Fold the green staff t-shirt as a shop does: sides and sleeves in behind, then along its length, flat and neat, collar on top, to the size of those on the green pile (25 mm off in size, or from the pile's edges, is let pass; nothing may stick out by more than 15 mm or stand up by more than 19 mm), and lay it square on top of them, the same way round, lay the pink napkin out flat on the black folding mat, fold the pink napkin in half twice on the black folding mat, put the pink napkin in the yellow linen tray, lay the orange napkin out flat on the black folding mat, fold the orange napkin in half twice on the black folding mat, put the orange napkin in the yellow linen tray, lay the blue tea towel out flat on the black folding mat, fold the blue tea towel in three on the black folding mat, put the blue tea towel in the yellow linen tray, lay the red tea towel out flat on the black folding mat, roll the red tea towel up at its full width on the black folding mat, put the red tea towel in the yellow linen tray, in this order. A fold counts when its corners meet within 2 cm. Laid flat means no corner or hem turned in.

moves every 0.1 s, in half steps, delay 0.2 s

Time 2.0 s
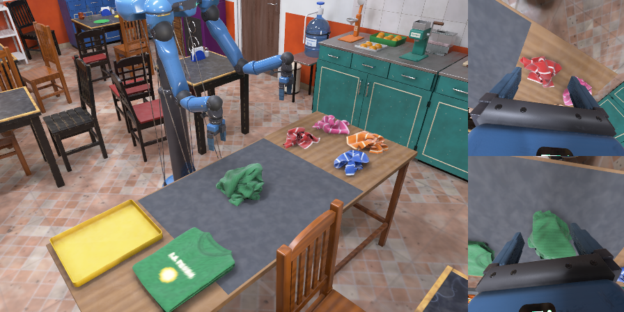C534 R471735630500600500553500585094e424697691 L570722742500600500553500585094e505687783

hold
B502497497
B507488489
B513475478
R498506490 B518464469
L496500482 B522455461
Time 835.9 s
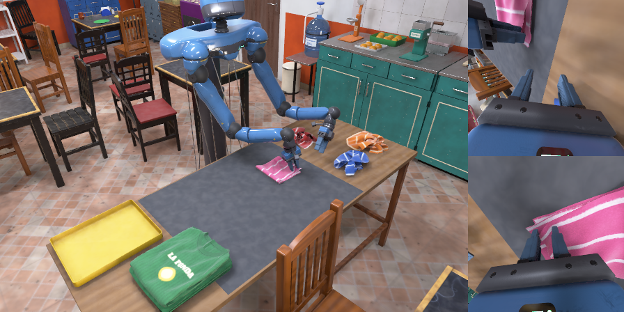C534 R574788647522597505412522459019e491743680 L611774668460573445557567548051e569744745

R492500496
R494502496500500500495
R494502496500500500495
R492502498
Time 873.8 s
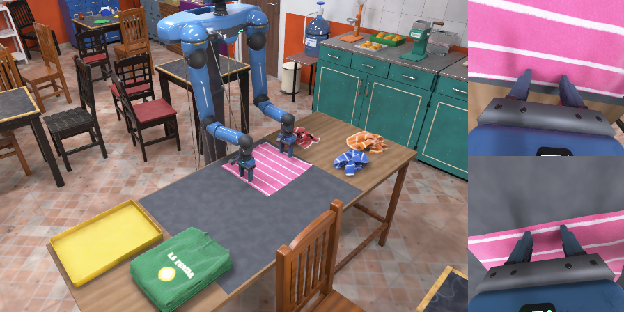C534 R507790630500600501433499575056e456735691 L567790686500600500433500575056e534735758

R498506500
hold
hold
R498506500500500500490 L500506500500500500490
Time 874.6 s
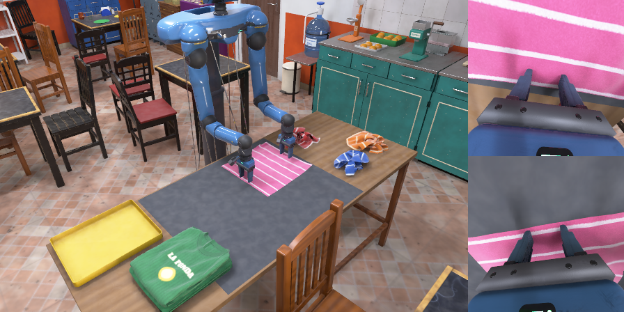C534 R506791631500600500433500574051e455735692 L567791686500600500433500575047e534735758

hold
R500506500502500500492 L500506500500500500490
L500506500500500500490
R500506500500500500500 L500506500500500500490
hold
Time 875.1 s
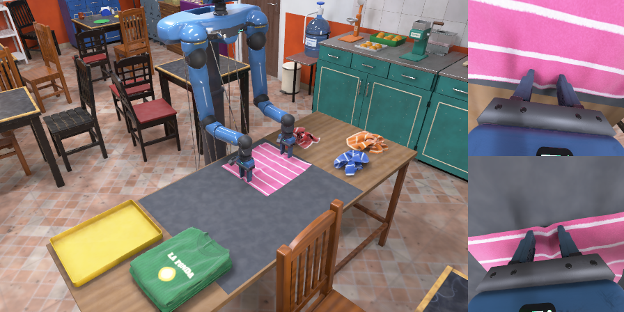C534 R506791631500600500433500574046e455735692 L567791686500600500433500575047e534735758

L500506500500500500503
hold
R500506500500500500490 L500506500500500500493
R500506500500500500490 L500506502500500500490
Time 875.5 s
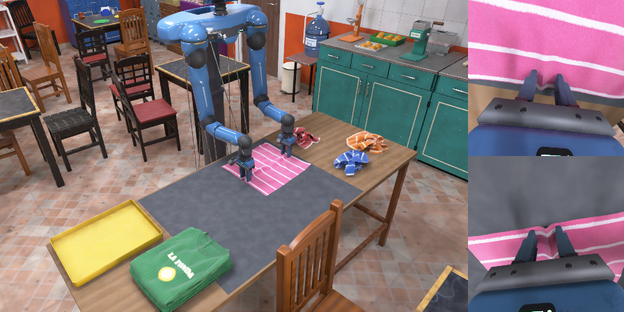C534 R506791631500600500433500574038e455735692 L567791685500600500433500575037e534735758

R500506500502500500503 L500506502500500500490
L500506500500500500490
hold
L500506500
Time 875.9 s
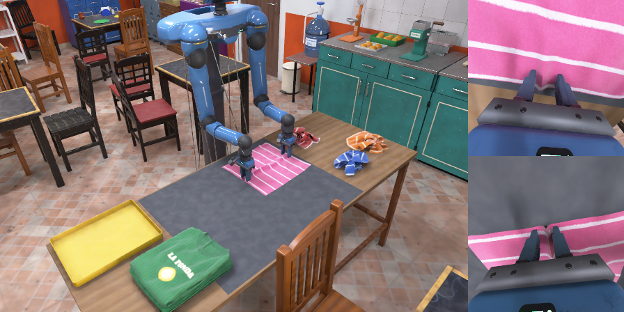C534 R506791631500600500433500574029e455735692 L567791685500600500433500575038e534735758

R500506500500500500490 L500506500500500500492
R500506500500500500490
R500506500500500502490
hold
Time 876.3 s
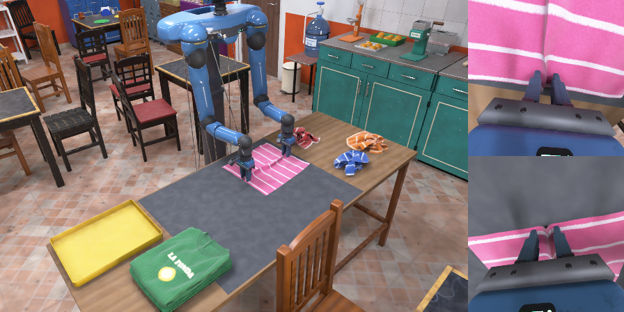C534 R506791631501600500433500574032e455735692 L567791686500600500433500575022e534735758

hold
hold
R498506502502500500492 L500506500500500500491
hold
hold
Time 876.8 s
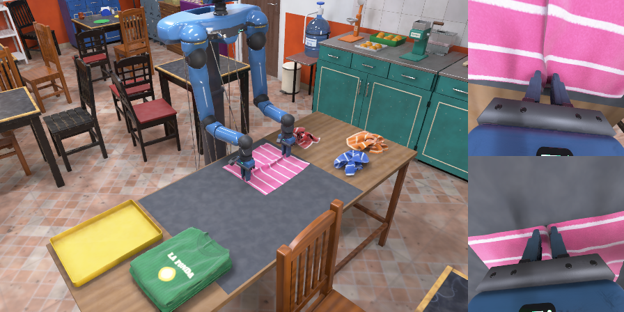C534 R506791631500600500433500574022e455735692 L567791686500600500433500575022e534735758

R500506500500500500500
hold
hold
hold
R500506500502500500505
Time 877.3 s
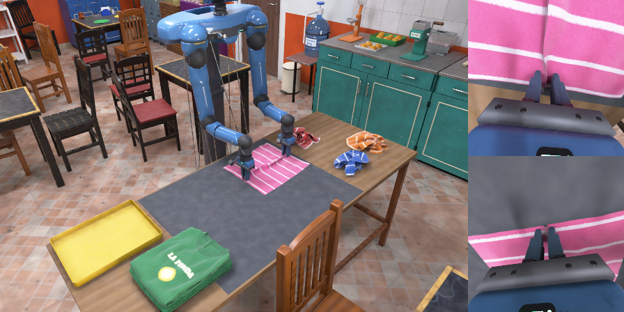C534 R506791631500600500433500574014e455735692 L567791686500600500433500575022e534735758

R500506500502500500494 L500506500500500500494
hold
R498506500500500500494
hold
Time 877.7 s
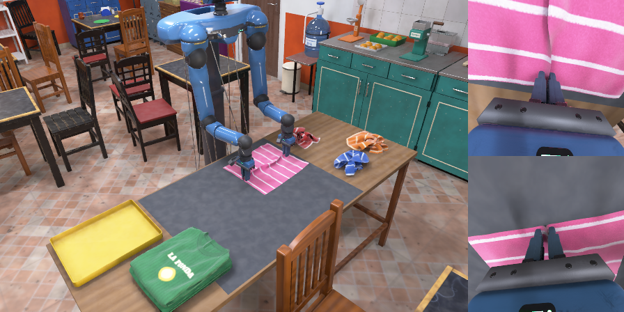C534 R506791631500600500433500574014e455735692 L567791685500600500433501575008e534735758

hold
hold
R500506500500500502495
hold
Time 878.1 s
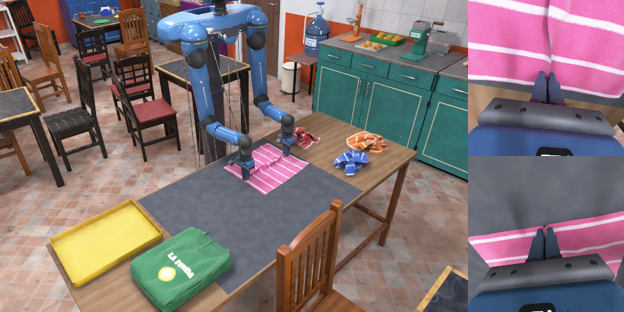C534 R506791631500600500433500574007e455735692 L567791685500600500433501575008e534735758

hold
hold
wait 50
R500492500500500498500 L500492500
R500478502498500496500 L502478500498500498500
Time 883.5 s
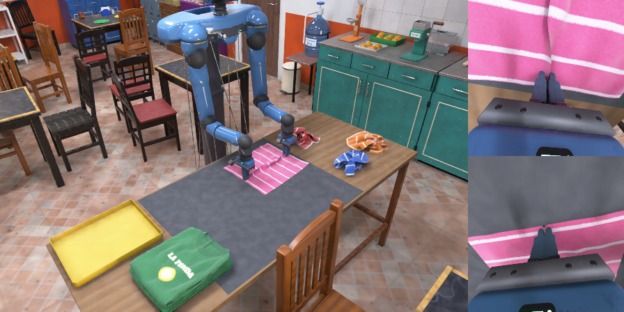C534 R506791631500600500433500574002e455735692 L567791685501600500433501575008e534735758

R500460500496500496500 L502460500496500498495
R500446500496500498500 L502448502496500498500
R504438496494500496500 L504440498494500494500
R508436492492500492500 L508438492492500492500
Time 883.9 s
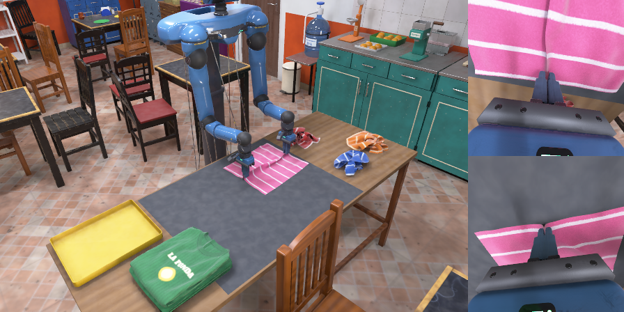C534 R506784631502600498433503574002e454735693 L567784685501600498433503575006e534735759

R514434484490500492500 L514434484490500492500
R518430476490502492500 L520428476490500492500
R520432472490502492500 L522432470490500490500
R522438472490500492500 L525440468490500492500
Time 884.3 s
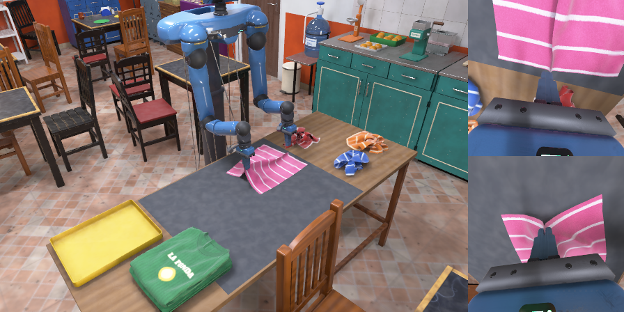C534 R509770628508599491434512574002e455735692 L570770683507599491434512574000e534735759

R526444470492500492500 L529446464492502494500
R533448467494500494500 L533450463494502494500
R537452459494502494500 L537452455494500494500
R541454453494502494500 L543452449496500494500
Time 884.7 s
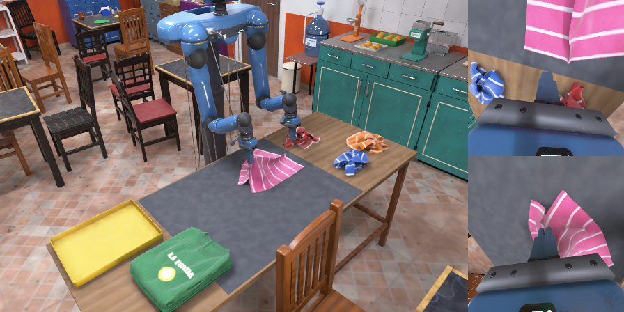C534 R514756622513598485435520573002e459734687 L576757675513598484435520573000e537733752

R543456449494502496500 L545454449496502496500
R543458451494502496500 L545460449494502496500
R539462457494500494500 L543464453494502494500
R533468463494500494500 L537468459494502494500
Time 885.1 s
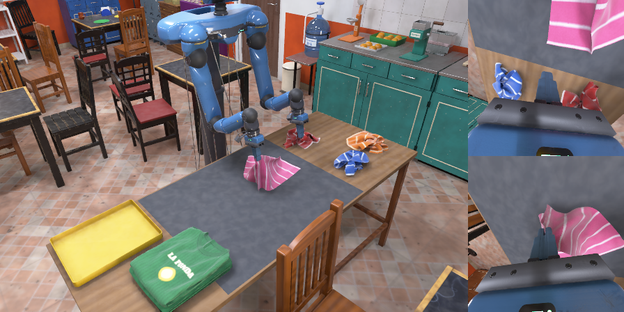C534 R523746611516597480437526573002e468729677 L585746664516597481437525573000e544728740

R522478472494502494500 L525476468494500494500
R516486482494502494500 L516484478494500494500
R508492492
L502498498
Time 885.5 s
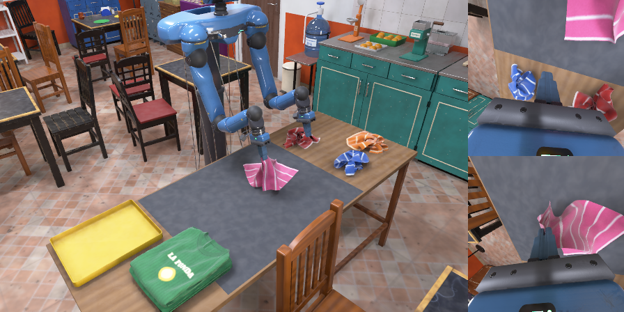C534 R529740603520595476439531573002e473725670 L592741656520595477438531572000e548724732

R500500500
hold
hold
hold
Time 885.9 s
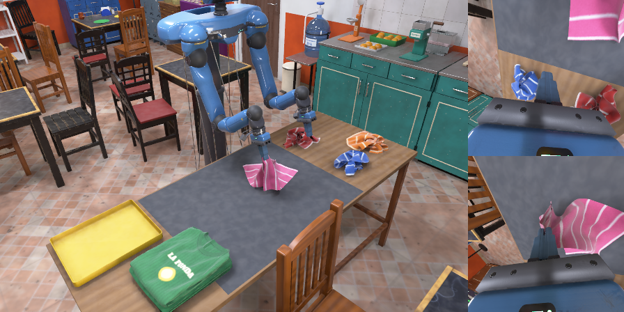C534 R530740603521595475439532572002e474725670 L593740655521595475439532572000e549723732

hold
hold
hold
hold
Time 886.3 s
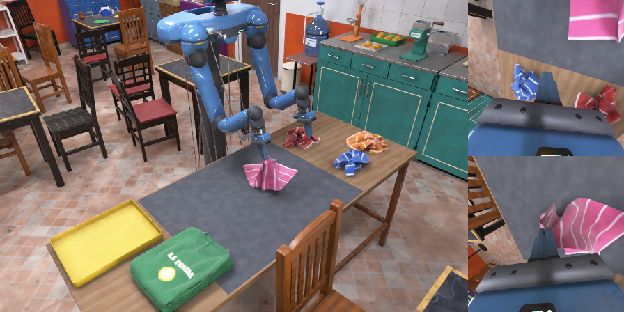C534 R530740602521595475439532572002e474725670 L593740655521595475439532572000e549723732

hold
hold
hold
hold
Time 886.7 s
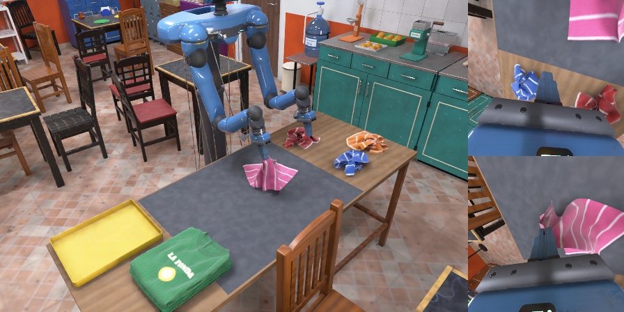C534 R530740602521595475439532572002e474725670 L593740655521595475439532572000e549723732

hold
hold
hold
hold
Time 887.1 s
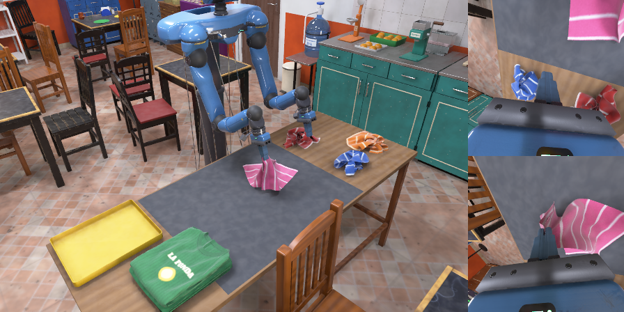C534 R530740602521595475439532572002e474725670 L593740655521595475439532572000e549723732

hold
hold
hold
hold
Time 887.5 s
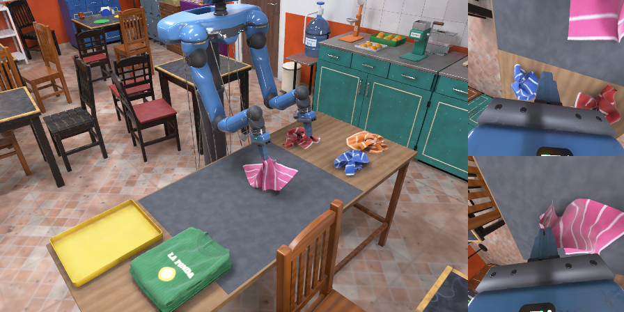C534 R530740602521595475439532572002e474725670 L593740655521595475439532572000e549723732

hold
L498500500500498502510
L492506504502490506500
L484514508504482510520
L472528508504478510500
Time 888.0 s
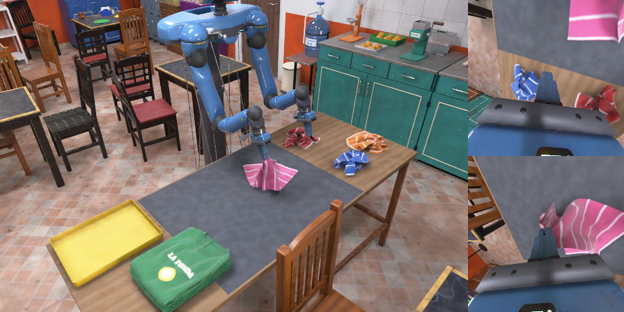C534 R530740602521595475439532572002e474725670 L592740655521595476438532572000e549723732

L462540509504476510518
L454546515504474512500
L448548517506476512510
L448552517506476512500
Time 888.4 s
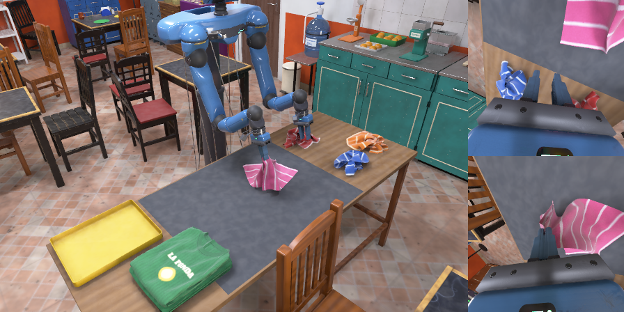C534 R530740602521595475439532572002e474725670 L587746657517597481425525562030e547724733

L448554515504476512506
L440552515504474510500
L432552513506470510507
L422554511506468510500
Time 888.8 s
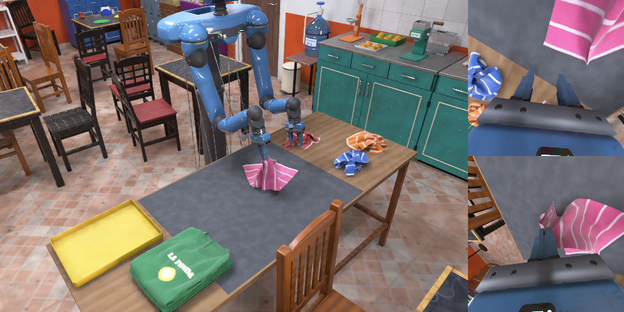C534 R530740602521595475439532572002e474725670 L575758660511599488413515547046e542727737

L414554511506470508506
L416550511506470508500
L424546511506470508506
L444536509506470508500
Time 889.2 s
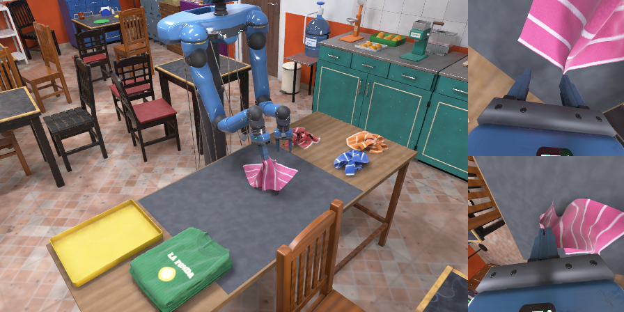C534 R530740602521595475439532572002e474725670 L558770663506600494404508526059e536730742

L464524507504470508500
L482510504502482506500
L494502502
hold
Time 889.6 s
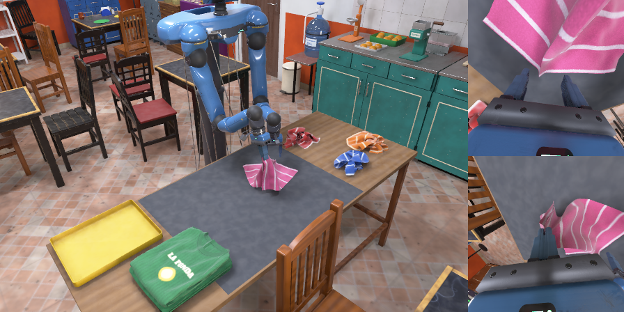C534 R530740602521595475439532572002e474725670 L545778665501600499400501503065e532731743

hold
hold
L496524494500500500508
L492548488
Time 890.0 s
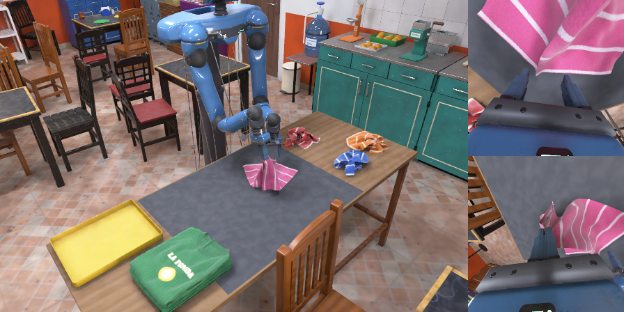C534 R530740602521595475439532572002e474725670 L545778665500600500400500501065e532731743

L496548490
L500536496
L502528500
L500522502
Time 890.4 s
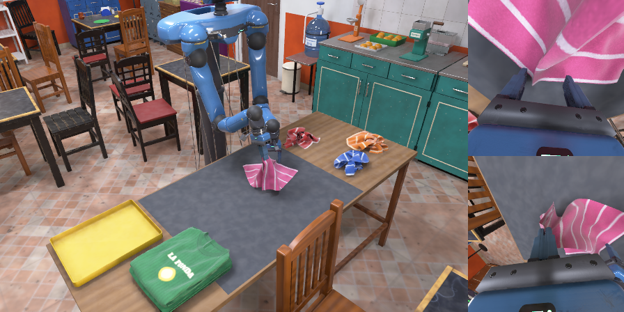C534 R530740602521595475439532572002e474725670 L544787663500600500400500501073e532731742

L500516500
L500510500
hold
L500508502500500500490
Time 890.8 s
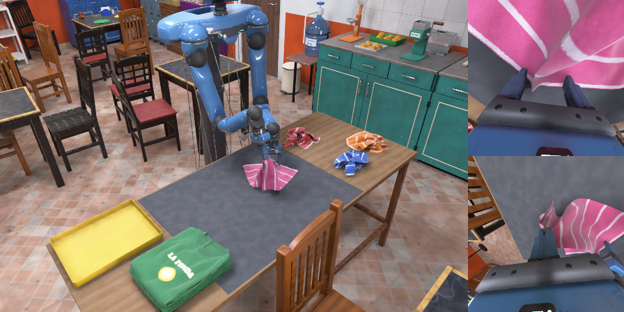C534 R530740603521595475439532572002e474725670 L544791663500600500400500501073e532731742

L500508502500500500490
L500508502500500500490
hold
L500508502502500500495
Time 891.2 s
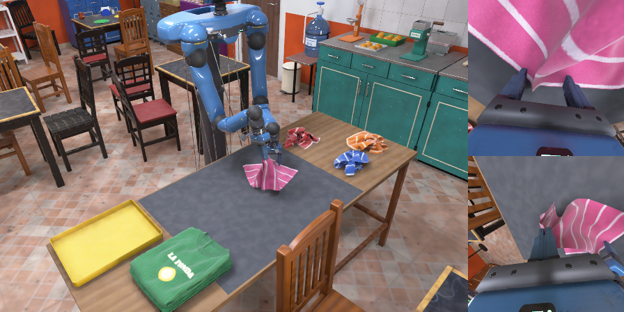C534 R530740603521595475439532572002e474725670 L544791663500600500400500501073e532731742

hold
L502508502500500500493
L506510502
L508508502500500500490
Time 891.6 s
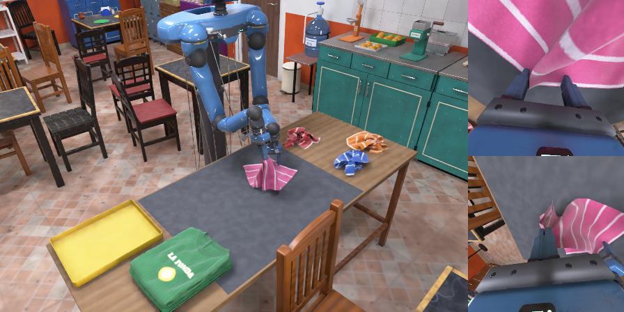C534 R530740603521595475439532572002e474725670 L544791663500600500400500501064e532731742

L510508504
L510508504502500500490
L510506502502498500490
L508506502500498500490
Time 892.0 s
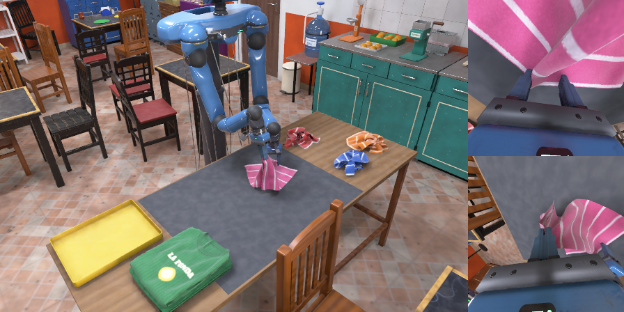C534 R530740603521595475439532572002e474725670 L545791663500600499400500501051e533731742

L508506502500500500491
L508506502502500500490
L508506502
L510506502500500500490
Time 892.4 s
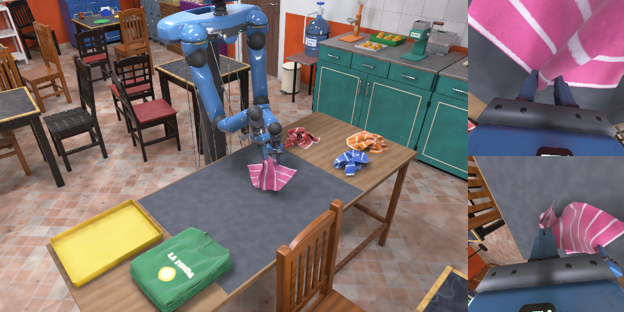C534 R530740603521595475439532572002e474725670 L547791663500600500400500500031e533731742

L512506502500500500490
L510506504500500500495
L510506504
L510506504502500500491
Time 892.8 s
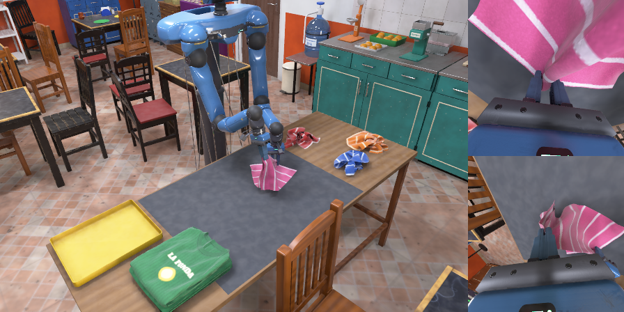C534 R530740603521595475439532572002e474725670 L549791663500600500400500500017e534730742

L510506502502500500491
L510506502500500500493
L510506502500500500493
L508506502502500500493
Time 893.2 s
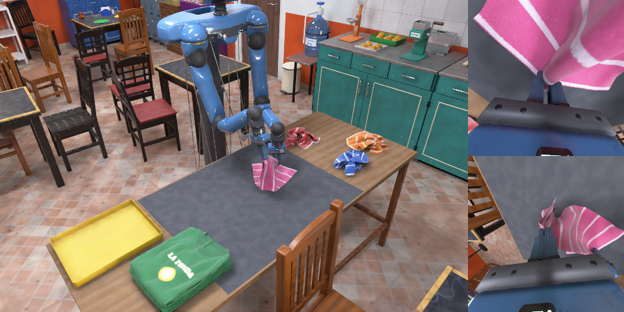C534 R530740603521595475439532572002e474725670 L551791663500600500400500500013e534730742

hold
hold
hold
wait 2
L504494502498504498500
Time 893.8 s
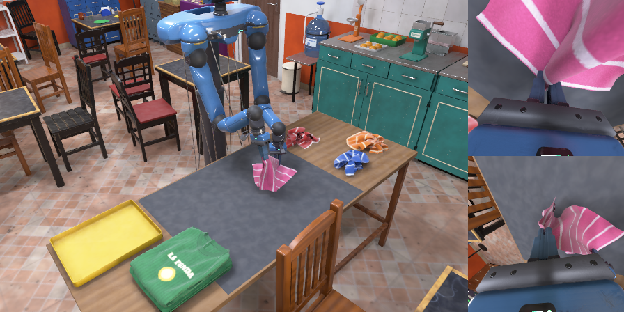C534 R530740603521595475439532572002e474725670 L552791663499600500400499501013e535730741

L506482502496508498500
L508466502496510498500
L506458502498510496500
L504462500496508496500
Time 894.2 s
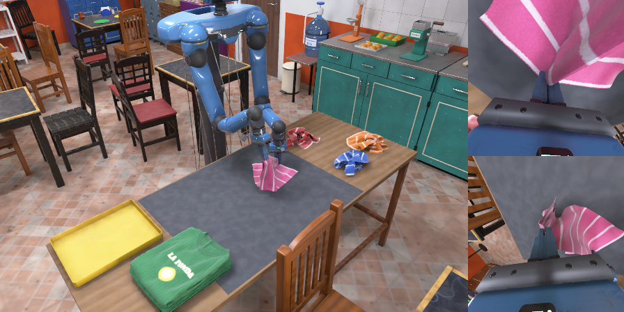C534 R530740602521595475439532572002e474725670 L552788663500600498400501505007e535731743

L504472500496508498500
L504484502
hold
hold
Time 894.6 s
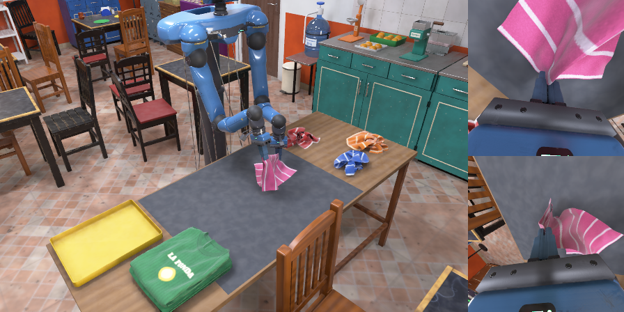C534 R530740602521595475439532572002e474725670 L554781664502600495401503511007e534731744

hold
hold
hold
hold
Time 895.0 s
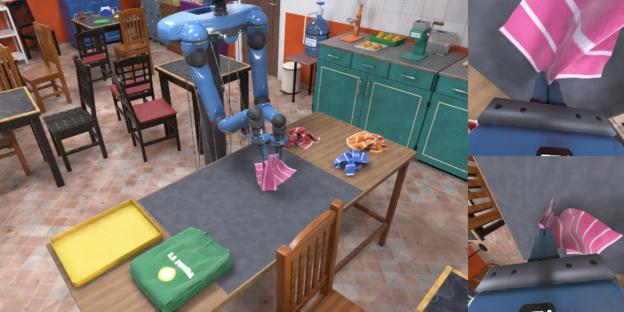C534 R530740602521595475439532572002e474725670 L554781664502600495401503511007e534731744

hold
hold
hold
hold
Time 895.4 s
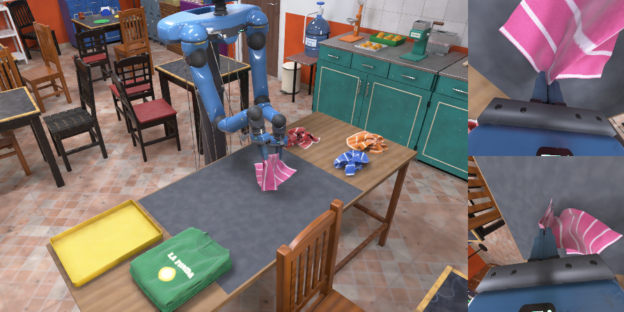C534 R530740602521595475439532572002e474725670 L554780664502600495401503511007e534731744

hold
L512486500504512494500
L526468498506524490500
L540448497506526488500
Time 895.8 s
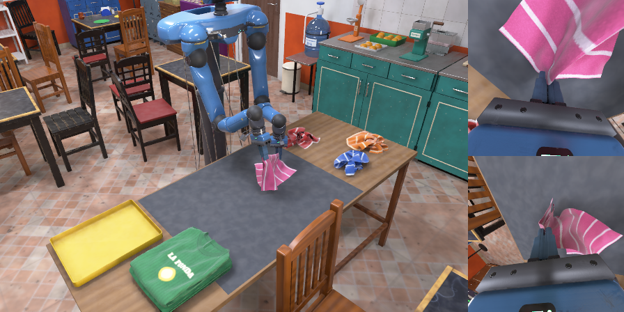C534 R530740602521595475439532572002e474725670 L554780664503600496401503512007e534731744

L552434497506526488500
L554432495508526488500
L554438495508526488500
L550448493506522488500
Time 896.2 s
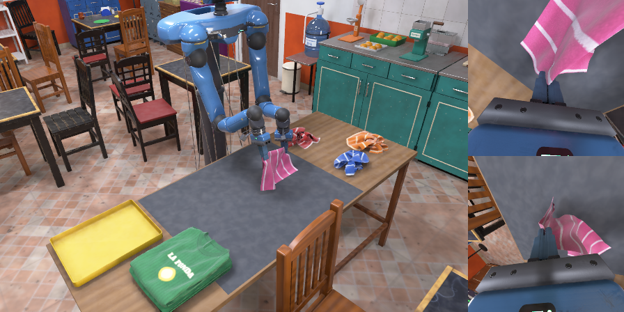C534 R530740602521595475439532572002e474725670 L564768663511599499406511532007e536729739

L546456491502518488500
L544460489502516488500
L542460489502516488500
L544462489500516488500
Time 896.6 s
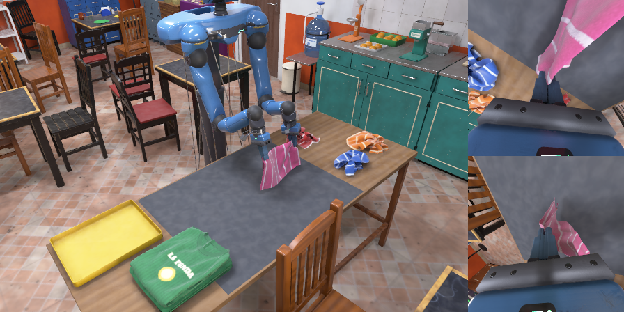C534 R530740602521595475439532572002e474725670 L575757661520598500414518547007e540726734

L546464487500516488500
L544466487502516488500
L540470489502516488500
L534476491502516488500
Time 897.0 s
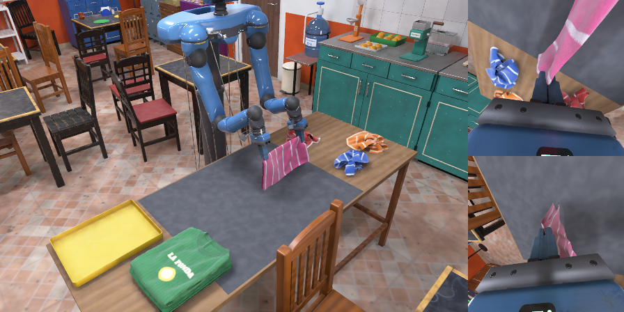C534 R530740602521595475439532572002e474725670 L585749658529596498422524558007e543723730

L528478492500516488500
L520484494500516488500
L514490496502516490500
hold
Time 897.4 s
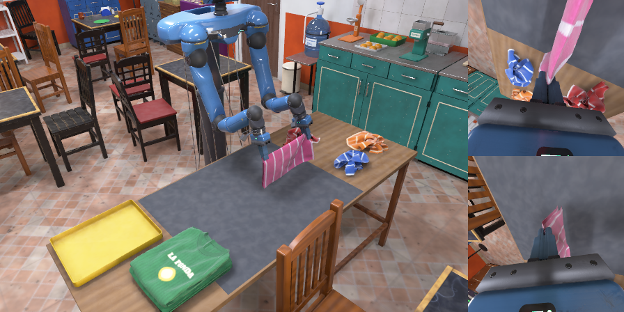C534 R530740602521595475439532572002e474725670 L592744656537593495432530567007e545722727

L502498500500502498500
hold
hold
hold
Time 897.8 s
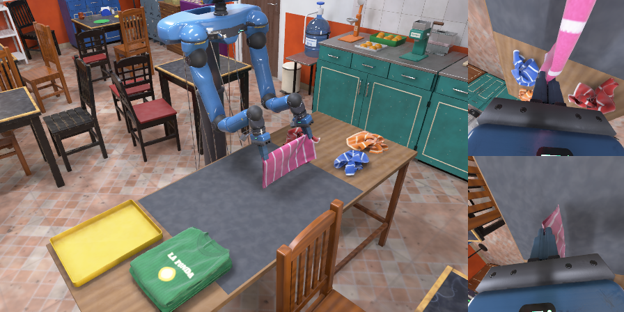C534 R530740602521595475439532572002e474725670 L593743656540592494437532571007e545722728

hold
hold
hold
hold
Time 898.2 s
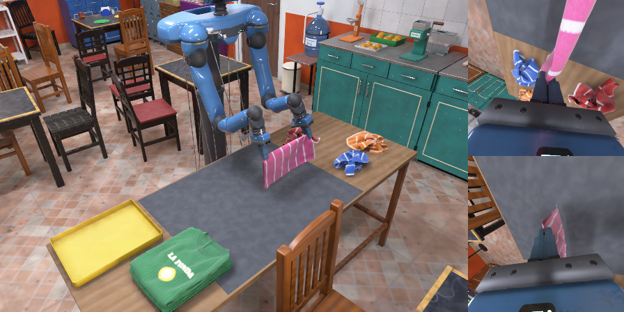C534 R530740602521595475439532572002e474725670 L593743656540592494437532571007e545722728

hold
hold
hold
hold
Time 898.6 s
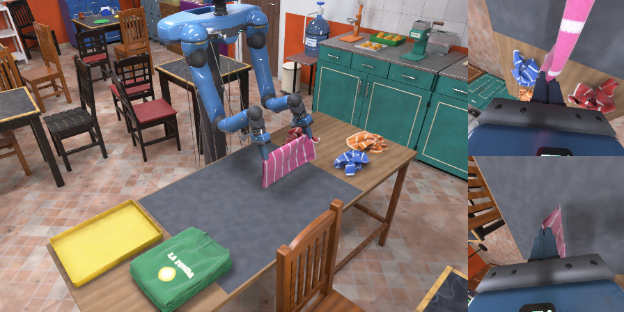C534 R530740602521595475439532572002e474725670 L593743656540592494437532571007e545722728

hold
hold
hold
hold
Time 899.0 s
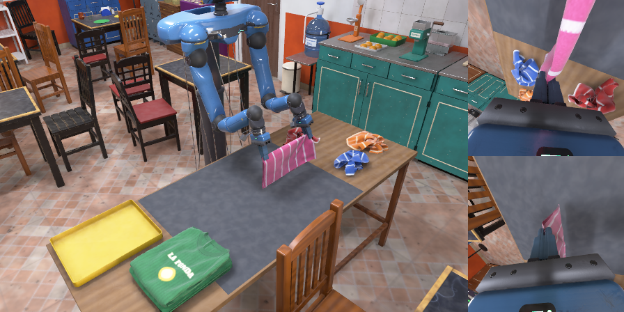C534 R530740602521595475439532572002e474725670 L593743656540592494437532571007e545722728

hold
hold
hold
hold
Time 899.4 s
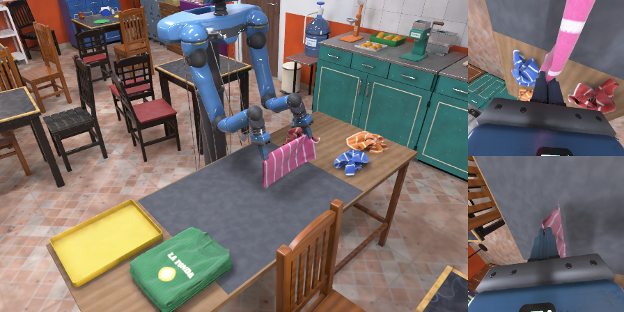C534 R530740602521595475439532572002e474725670 L593743656540592494437532571007e545722728

hold
hold
hold
hold
